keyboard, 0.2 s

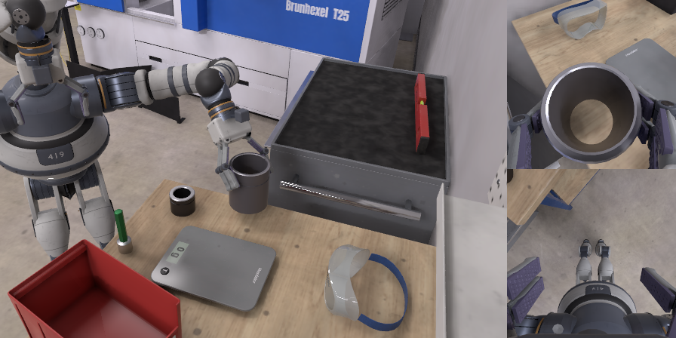R -428 488 854, 0 100 0, -90 0 -43, 120. L 13 585 783, 42 71 -56, -80 0 -60, 91. Camera 698, 2 58 81, 100 -3 0

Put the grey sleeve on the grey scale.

L> a5 r1 s14 x13
